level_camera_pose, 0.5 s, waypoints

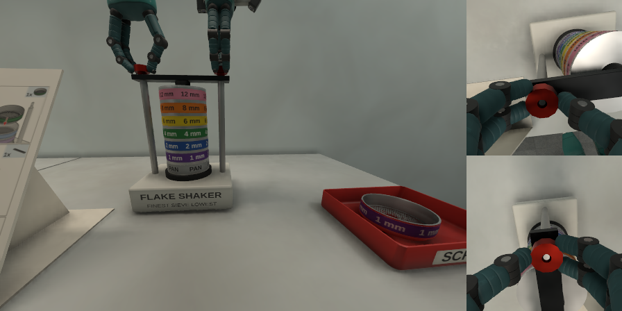R -26 -104 383, 0 100 0, 1 0 -100, 20, tips 0 -19 145, 12 18 146, -12 19 146. L -193 -102 371, 2 100 2, 99 -1 -12, 21, tips 0 19 145, 12 -18 146, -12 -19 146. Base. Head -16 14. Camera 199, 0 25 97, 100 0 0
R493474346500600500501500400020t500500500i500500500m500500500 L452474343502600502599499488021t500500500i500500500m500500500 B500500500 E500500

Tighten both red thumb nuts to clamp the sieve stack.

R494474346500600500413500451005t500517493i500486495m500485495 L451474342502600502538501408006t500486494i500511496m500512496 E501500
